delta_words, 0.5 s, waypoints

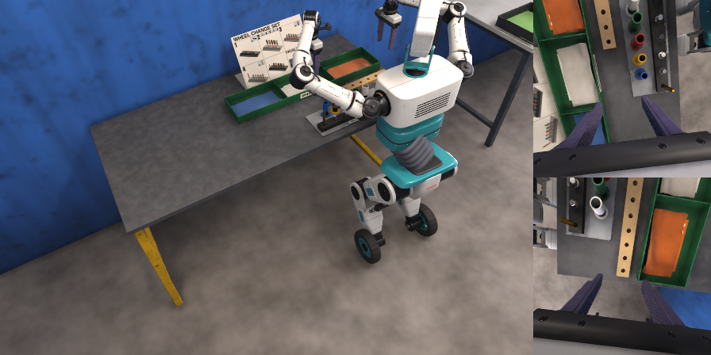R 505 1225 1923, -1 100 0, -45 0 89, 80. L 113 1193 1700, 0 100 0, 45 0 -89, 80. Base. Camera 2264, -6 76 65, 100 8 0

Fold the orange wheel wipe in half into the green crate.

done
